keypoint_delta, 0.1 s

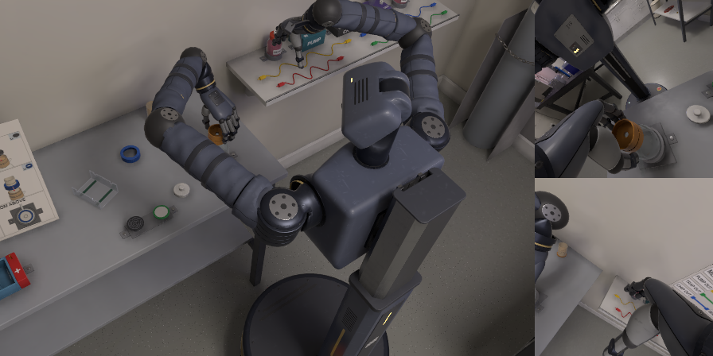R 134 932 1190, 0 100 0, -58 0 82, 96, tips 15 -12 123, 21 106 124, 4 106 125, -13 107 122, -28 104 102. L -60 1122 1045, -1 100 0, -76 -1 65, 60, tips 15 -10 124, 20 -85 126, 4 -85 125, -12 -80 122, -27 -82 109. Base. Camera 2063, 6 78 62, 100 -8 0

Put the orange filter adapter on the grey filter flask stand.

R500499499500501501500501501t500500500 L499499499478500464522500533t500500500i500501500m500500500r500496500l500496500 B500500500
